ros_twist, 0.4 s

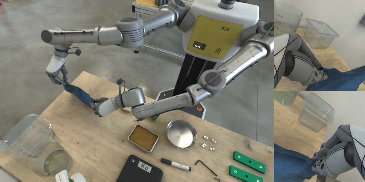R 652 -625 133, 0 0 -100, 99 -12 0, 0, tips 17 42 135, 26 53 135, 6 54 135, -11 52 132. L 678 -418 112, -18 -83 -53, -98 21 0, 0, tips 17 -42 135, 18 -56 136, 7 -48 68, -11 -46 60. Camera 948 -49 759, -54 -26 -80, -44 90 1

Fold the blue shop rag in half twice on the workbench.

right_twist: {linear: {x: -0.049, y: 0.003, z: -0.012}, angular: {x: 0.00, y: -0.04, z: -0.01}}
right_gripper: {position: 0.000}
right_thumb: {thumb_x: 0.000, thumb_y: 0.000, thumb_z: 0.000}
right_index: {index_x: 0.000, index_y: 0.000, index_z: 0.000}
right_middle: {middle_x: 0.000, middle_y: 0.000, middle_z: 0.000}
right_ring: {ring_x: 0.000, ring_y: 0.000, ring_z: 0.000}
left_twist: {linear: {x: -0.048, y: 0.003, z: -0.010}, angular: {x: 0.01, y: -0.02, z: 0.00}}
left_gripper: {position: 0.000}
left_thumb: {thumb_x: 0.000, thumb_y: 0.000, thumb_z: 0.000}
left_index: {index_x: 0.000, index_y: 0.000, index_z: 0.000}
left_middle: {middle_x: 0.000, middle_y: 0.000, middle_z: 0.000}
left_ring: {ring_x: 0.000, ring_y: 0.000, ring_z: 0.000}
